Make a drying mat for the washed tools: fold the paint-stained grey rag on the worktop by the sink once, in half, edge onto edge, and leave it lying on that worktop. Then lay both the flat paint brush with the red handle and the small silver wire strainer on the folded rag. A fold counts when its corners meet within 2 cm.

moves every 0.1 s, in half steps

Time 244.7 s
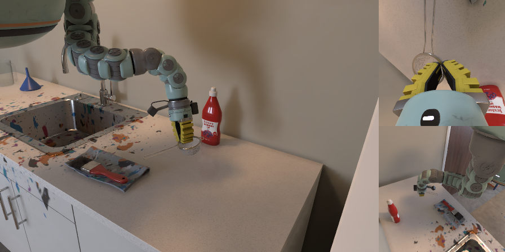C524 R501599448516596476453529583001e454543449

R386516502500556504500e425536506
R386516507498558504500e427526510
R387516514495560504500e431518516
R387516523494560504500e434516523
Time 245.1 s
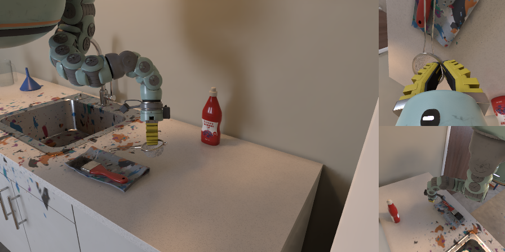C524 R477602451503595470489530595001e438549451

R393518528490556502500e443508520
R407528529490550502500e453512521
R429538524493540501500e465520520
R459550515496524500500e488520505
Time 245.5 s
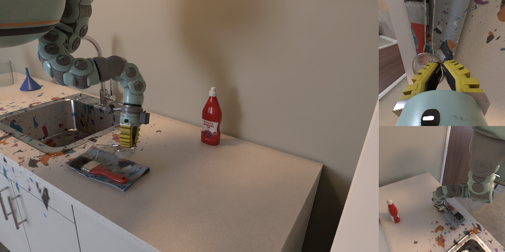C524 R455610457490593465525537590001e427552456

R481552506497510501500e508514493
R496544503
R501532503501502498500
R499518502
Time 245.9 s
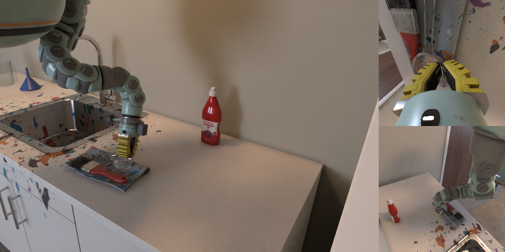C524 R454619457489593464528538588001e429555455

R500508500
hold
hold
hold
R499500502500500500514
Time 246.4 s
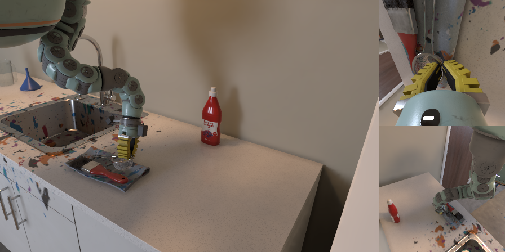C524 R454619457489593464528537589001e428556455

R499500502500500500512
hold
hold
hold
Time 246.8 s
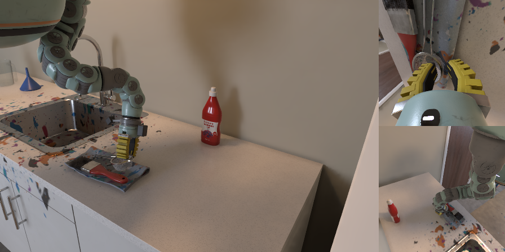C524 R454619457489593464528537589022e428556455

hold
R502496501
R503490504
R504476506
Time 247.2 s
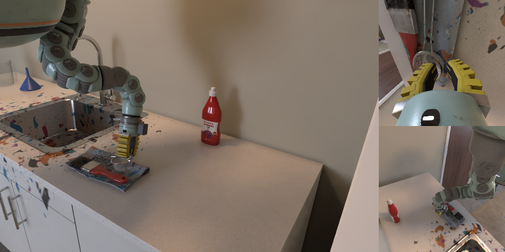C524 R454617458489593464528537589020e429555455

R504458506
R505450503500500500512
R509456496502500501500
R514464491502500501500
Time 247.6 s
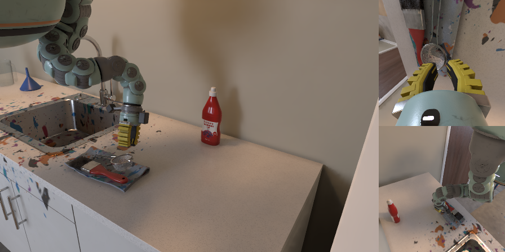C524 R456608459489593466527536589022e428552456

R520466488503500499500e519462476
R527464482505500498529e531448462
R538458470510502498500e528454463
R545454465513500497536e519474472
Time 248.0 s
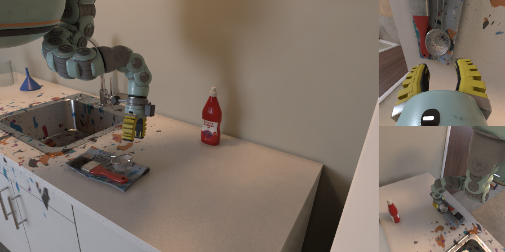C524 R463599454490595471528530591055e433543450

R550456465513500496500e518490478
R542464470511500497528e518496482
R532474478508500497500
R517486489
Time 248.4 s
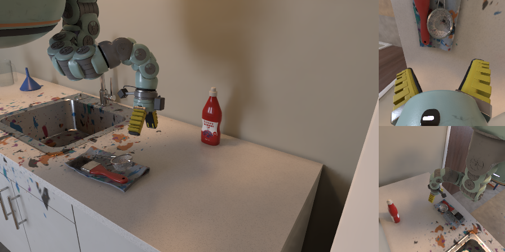C524 R470593449493597478529523593083e437541445

R507496495501500498500
hold
hold
hold
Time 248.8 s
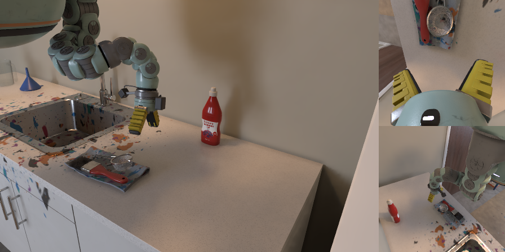C524 R471592448493597478529523593087e437541445

hold
hold
hold
hold
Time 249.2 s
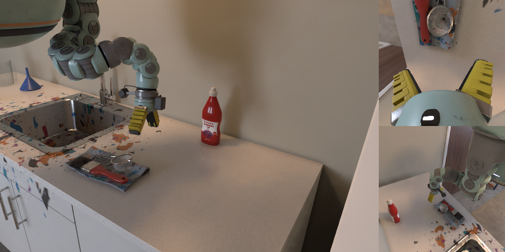C524 R471592448493597478529523593087e437541445

hold
hold
hold
hold
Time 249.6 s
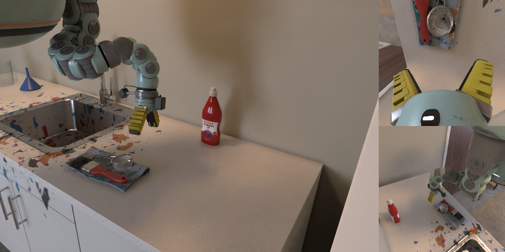C524 R471592448493597478529523593087e437541445

done
